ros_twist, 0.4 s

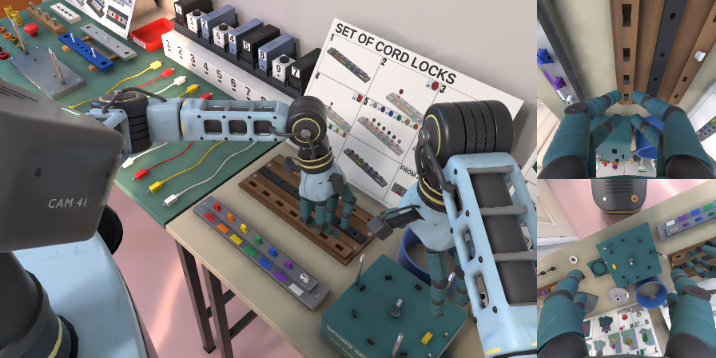R 471 56 249, 0 0 -100, 0 100 0, 112, tips 19 -66 131, 19 66 131, -19 66 131, -19 -66 131. L 477 275 65, 12 -32 -94, 93 37 -1, 11, tips 18 14 131, 19 -14 131, -19 -14 130, -19 14 131. Base. Camera 158 -196 791, 26 63 -73, 92 -40 -2

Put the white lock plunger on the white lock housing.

right_twist: {linear: {x: 0.000, y: 0.000, z: 0.000}, angular: {x: 0.00, y: 0.00, z: 0.00}}
right_gripper: {position: 0.112}
right_thumb: {thumb_x: 0.000, thumb_y: 0.000, thumb_z: 0.000}
right_index: {index_x: 0.000, index_y: 0.000, index_z: 0.000}
right_middle: {middle_x: 0.000, middle_y: 0.000, middle_z: 0.000}
right_ring: {ring_x: 0.000, ring_y: 0.000, ring_z: 0.000}
left_twist: {linear: {x: 0.132, y: 0.124, z: -0.034}, angular: {x: 0.00, y: 0.00, z: 0.00}}
left_gripper: {position: 0.012}
left_thumb: {thumb_x: 0.000, thumb_y: 0.000, thumb_z: 0.000}
left_index: {index_x: 0.000, index_y: 0.000, index_z: 0.000}
left_middle: {middle_x: 0.000, middle_y: 0.000, middle_z: 0.000}
left_ring: {ring_x: 0.000, ring_y: 0.000, ring_z: 0.000}
cmd_vel: {linear: {x: 0.000, y: 0.000}, angular: {z: 0.000}}
